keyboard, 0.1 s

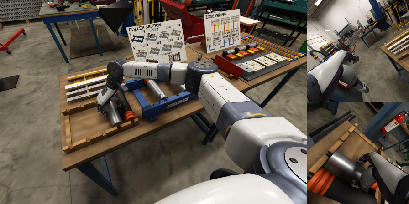R -205 503 423, 12 99 6, -88 14 -44, 51, tips 15 15 124, 24 81 126, 6 81 126, -10 40 66, -21 39 60. L -530 166 89, -19 91 38, 41 42 -81, 96, tips 15 12 123, 21 -106 124, 4 -106 125, -13 -107 122, -28 -104 102. Base. Camera 540, 0 72 69, 100 0 0

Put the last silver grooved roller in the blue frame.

R> x9
